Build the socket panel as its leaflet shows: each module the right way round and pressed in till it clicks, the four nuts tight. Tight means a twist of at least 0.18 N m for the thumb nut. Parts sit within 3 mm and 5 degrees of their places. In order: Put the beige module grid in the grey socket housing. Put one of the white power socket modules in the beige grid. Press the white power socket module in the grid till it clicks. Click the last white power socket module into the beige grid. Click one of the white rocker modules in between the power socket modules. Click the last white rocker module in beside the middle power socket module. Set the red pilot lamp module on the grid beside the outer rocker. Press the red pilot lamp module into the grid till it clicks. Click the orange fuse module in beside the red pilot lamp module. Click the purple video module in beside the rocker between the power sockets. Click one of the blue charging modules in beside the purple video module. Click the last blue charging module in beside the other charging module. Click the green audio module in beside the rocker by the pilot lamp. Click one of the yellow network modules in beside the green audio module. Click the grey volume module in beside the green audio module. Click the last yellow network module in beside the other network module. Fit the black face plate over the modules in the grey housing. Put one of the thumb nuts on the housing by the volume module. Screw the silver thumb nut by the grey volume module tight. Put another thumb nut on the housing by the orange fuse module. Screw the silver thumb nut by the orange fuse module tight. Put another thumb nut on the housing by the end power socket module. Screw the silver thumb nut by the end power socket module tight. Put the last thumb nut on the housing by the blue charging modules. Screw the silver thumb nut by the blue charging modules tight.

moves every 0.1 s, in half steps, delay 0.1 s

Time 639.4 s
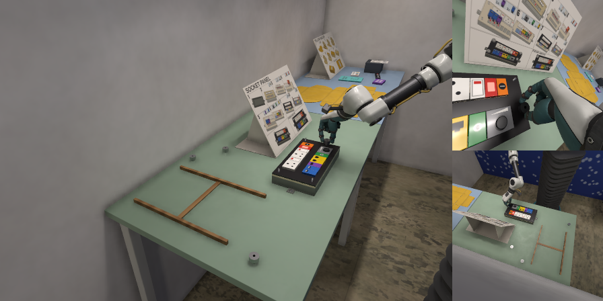C529 R590633503499600500471500596002t503534625i528558626m507545570r490541563l479540557e669547464

Rt512508497
Rt513509497i494490496
Rt513511497i494490496
Rt512512496i494489495
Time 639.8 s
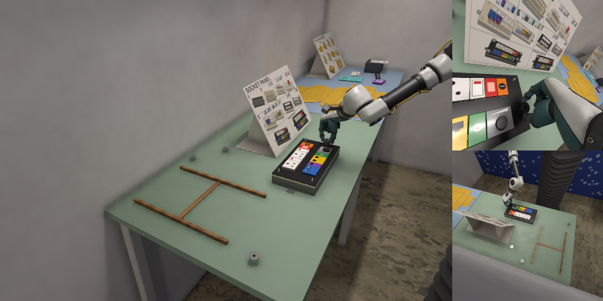C529 R590633504500600500470500596007t506530624i523561626m507545570r490541563l479540557e669547464

Rt511513496i497488496
Rt505500500i498500500
Rt503497500i499503500
Rt502495500i499504500
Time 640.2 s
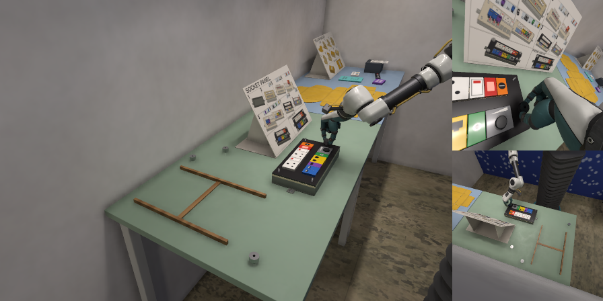C529 R590633504500600500471500596011t515528625i516563626m507545570r490541563l479540557e669547464

Rt499497499i501503499
R498498498t492499500i507501500
Rt486504500i513497500
Rt485507500i514493500
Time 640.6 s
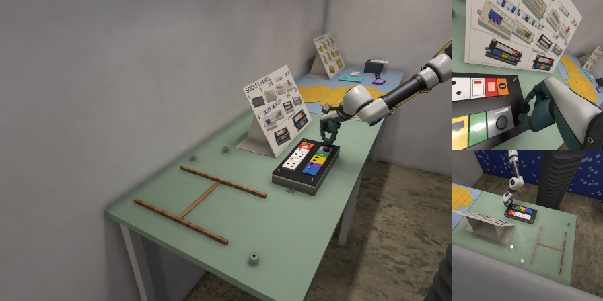C529 R590633503499600500470500596016t513524624i517567625m507545570r490541563l479540557e669547464

Rt491509500i509492500
Rt500510500i501490499
Rt507512499i494488497
Rt510512498i492487496
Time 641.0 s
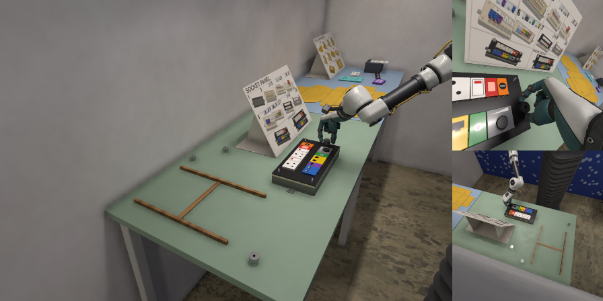C529 R590633503499600500470500596004t500533625i531559626m507545570r490541563l479540557e669547464

Rt511507499i494491496
Ri494491496
Rt511507499i494491496
Rt511508498i493491496
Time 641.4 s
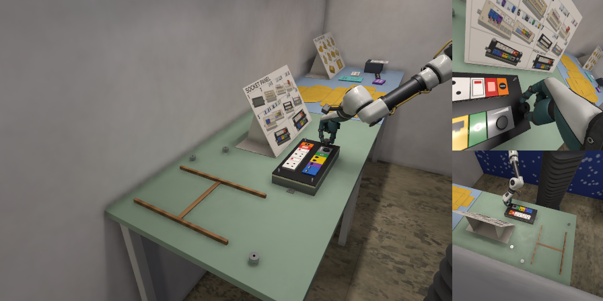C529 R590633503499600500470500596003t504533625i528558626m507545570r490541563l479540557e669547464

Rt511509497i494490496
Rt511510496i494489495
Rt510512496i495488496
Rt509513496
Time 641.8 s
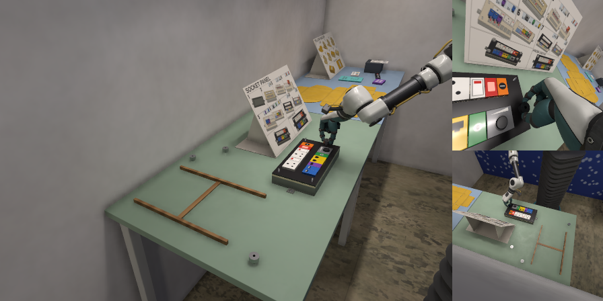C529 R590633504500600500470500596008t510530625i521562626m507545570r490541563l479540557e669547464

Rt507513496i499488496
Rt502498500i499502500
Rt501495500i499505500
Rt500495500
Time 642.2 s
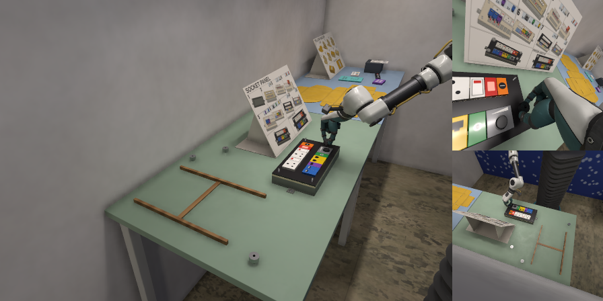C529 R590633503500600500470500596010t516529625i515563626m507545570r490541563l479540557e669547464

Rt495498500i505502500
Rt488502500i511498500
Rt484506500i515494500
Rt488508499i511492499
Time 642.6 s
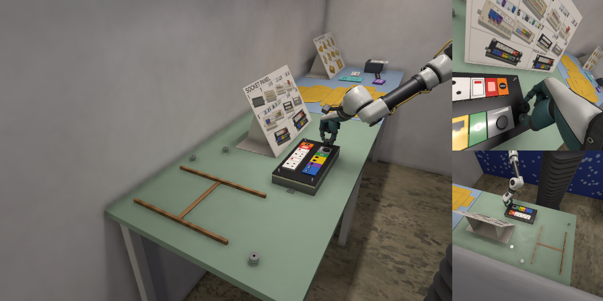C529 R590633503499600500470500596016t511525625i520567626m507545570r490541563l479540557e669547464

Rt496509499i504492499
Rt505511499i496489498
Rt510512499i493488497
Rt511507500i494491497
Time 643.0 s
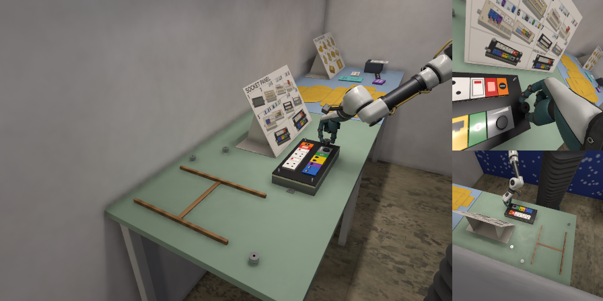C529 R590633503499600500470500596001t501535624i530557625m507545570r490541563l479540557e669547464

hold
Rt510507499i494492496
Rt511507498i494491496
Rt512508497i493491496
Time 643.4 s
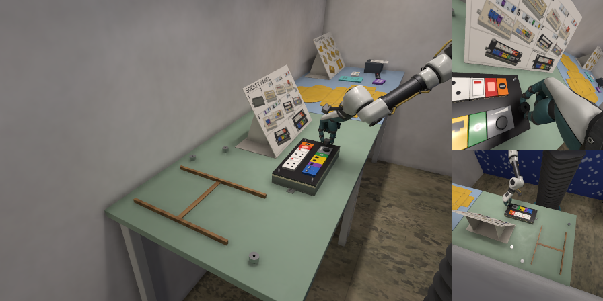C529 R590633503499600500470500596003t504534625i527558626m507545570r490541563l479540557e669547464

Rt512509497i493490496
Rt512511497
Rt511512496i496489496
hold
